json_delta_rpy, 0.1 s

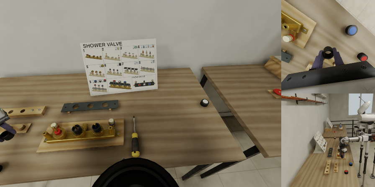R 511 501 94, 0 0 -100, -72 69 0, 30. Base. Head -6 47. Camera 249 -8 559, 68 -7 -73, -10 -100 0

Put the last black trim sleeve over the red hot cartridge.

{"arm": {"position": {"x": -0.3, "y": -5.8, "z": 18.5}, "rotation": {"roll": 0.0, "pitch": 0.0, "yaw": -0.2}, "grip": 0.22}}
